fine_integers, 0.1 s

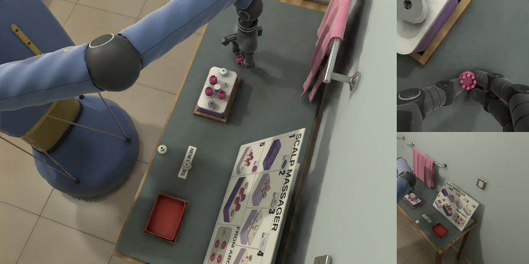R 688 428 34, 0 0 -100, -71 71 0, 10, tips 0 -10 174, 15 22 177, -15 22 177. Camera 942 -239 1114, -23 30 -93, 87 48 -5
68790,42793,3388,12053,-29000,74,969,0,-986,17372,1517,2226,17737,-1517,2239,17737

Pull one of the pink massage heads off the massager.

68786,42786,3399,12055,-28999,71,1336,0,-1248,17375,1517,2380,17698,-1517,2539,17737
